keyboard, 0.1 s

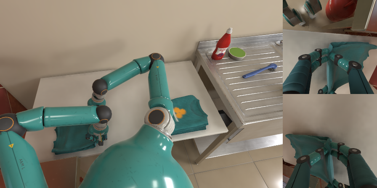R -258 790 453, -32 94 -7, 92 33 21, 3, tips 0 -12 145, 12 8 146, -12 8 146. L -226 791 310, -31 95 -8, -92 -32 -20, 0, tips 0 7 143, 12 -9 146, -12 -10 145. Base. Camera 842, 0 80 60, 100 0 0

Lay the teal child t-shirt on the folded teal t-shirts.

R> r10 x2 L> a1 r10 l1
